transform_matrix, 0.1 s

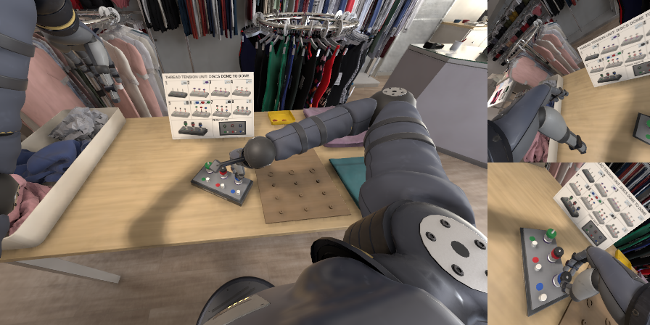R 445 -190 87, 0 1 -100, 100 -10 0, 16, tips 16 32 123, 23 63 125, 6 63 124, -11 43 55, -22 42 51. L 608 47 377, 0 0 -100, -100 0 0, 96, tips 15 12 123, 21 -106 124, 4 -106 125, -13 -107 122, -28 -104 102. Base. Camera 119 -38 541, 59 -32 -74, -47 -88 0
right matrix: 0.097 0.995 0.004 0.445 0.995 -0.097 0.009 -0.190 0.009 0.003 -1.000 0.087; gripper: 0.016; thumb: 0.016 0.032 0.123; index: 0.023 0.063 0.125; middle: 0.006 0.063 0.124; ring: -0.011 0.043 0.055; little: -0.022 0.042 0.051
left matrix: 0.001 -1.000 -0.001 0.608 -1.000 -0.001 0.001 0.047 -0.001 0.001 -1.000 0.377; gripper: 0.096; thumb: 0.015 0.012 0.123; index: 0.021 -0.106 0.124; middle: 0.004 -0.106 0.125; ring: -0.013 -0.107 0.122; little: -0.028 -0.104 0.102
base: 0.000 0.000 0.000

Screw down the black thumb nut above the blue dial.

right matrix: 0.448 0.894 0.001 0.445 0.894 -0.448 0.001 -0.190 0.002 0.000 -1.000 0.086; gripper: 0.001; thumb: 0.018 0.044 0.119; index: 0.022 0.055 0.123; middle: 0.006 0.057 0.122; ring: -0.010 0.043 0.056; little: -0.021 0.041 0.052
left matrix: 0.001 -1.000 -0.001 0.609 -1.000 -0.001 0.000 0.047 0.000 0.001 -1.000 0.378
